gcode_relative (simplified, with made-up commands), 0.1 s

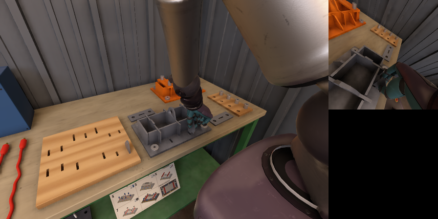R 410 -61 41, 13 13 -98, 1 -99 -13, 1, tips 14 38 124, 24 54 125, 6 55 125, -10 43 56, -22 42 51. Base. Camera 60 273 434, 71 -42 -56, -50 -87 1

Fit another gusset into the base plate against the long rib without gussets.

G91 G1 X1.7 Y0.3 Z-2.1 A-0.5 B-1.7 C0.5 S0.0
